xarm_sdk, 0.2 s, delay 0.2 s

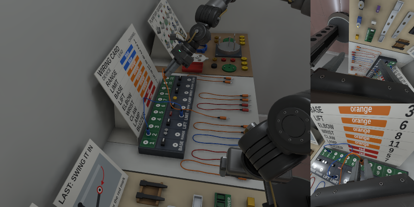R 675 -142 157, 62 36 -70, 51 -86 0, 11. L 379 393 244, 0 -42 -91, 100 0 0, 100. Base. Camera 469 762 739, 23 -75 -63, -97 -23 -8
right.set_servo_cartesian([675.0, -142.4, 157.2, 179.9, -45.8, 30.4])
right.set_gripper_position(88)
left.set_servo_cartesian([379.0, 392.6, 243.9, 180.0, 25.0, 90.1])
left.set_gripper_position(773)
base.move(0.0, 0.0, 0.0)

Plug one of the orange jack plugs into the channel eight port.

right.set_servo_cartesian([699.2, -156.9, 103.9, 180.1, -46.3, 30.8])
right.set_gripper_position(0)
left.set_servo_cartesian([379.5, 392.2, 243.8, 180.0, 25.0, 90.1])
base.move(0.1, 0.0, 0.0)
